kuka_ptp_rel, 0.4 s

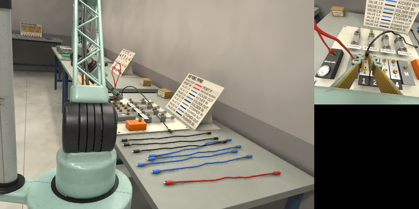R joints -20 43 101 -64 52 132, 883 58 108, 33 -63 -70, -89 -46 -1, 13. Torso joints 19. Base. Camera -617 -176 534, 96 -1 -29, 3 -99 13

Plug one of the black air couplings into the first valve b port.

PTP_REL {A1 -0.04, A2 0.06, A3 0.06, A4 -0.23, A5 0.03, A6 0.22}
GRIP(0.0)
